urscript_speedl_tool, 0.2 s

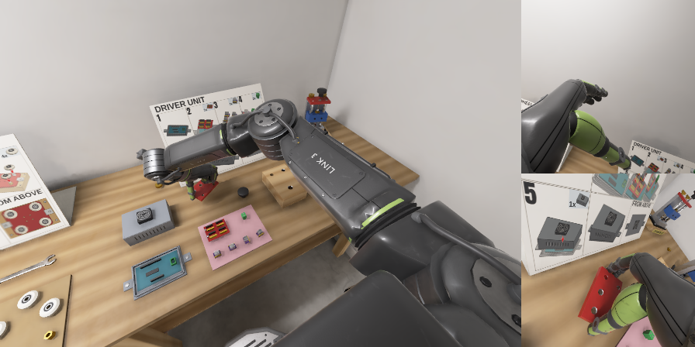R -194 514 451, 2 100 3, 51 -3 86, 85, tips 15 -4 125, 24 96 126, 7 97 126, -10 43 56, -22 42 51. L -348 -24 155, 25 41 88, 84 37 -41, 96, tips 15 12 123, 21 -106 124, 4 -106 125, -13 -107 122, -28 -104 102. Base. Head -29 45. Camera 583, 0 71 70, 100 0 0

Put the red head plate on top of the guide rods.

speedl(in_tool([-0.125, 0.061, -0.095, 0.04, -0.07, 1.18]), a=5) # right
rq_move(69) # right
set_thumb([0.000, 0.000, 0.000]) # right
set_index([0.000, 0.000, 0.000]) # right
set_middle([0.000, 0.000, 0.000]) # right
set_ring([0.000, 0.000, 0.000]) # right
set_little([0.000, 0.000, 0.000]) # right
speedl(in_tool([-0.001, -0.001, -0.001, 0.00, 0.00, 0.00]), a=5) # left
rq_move(0) # left
set_thumb([0.000, 0.000, 0.000]) # left
set_index([0.000, 0.000, 0.000]) # left
set_middle([0.000, 0.000, 0.000]) # left
set_ring([0.000, 0.000, 0.000]) # left
set_little([0.000, 0.000, 0.000]) # left
set_base([0.000, 0.000, 0.00])
set_head([0.00, 0.00])
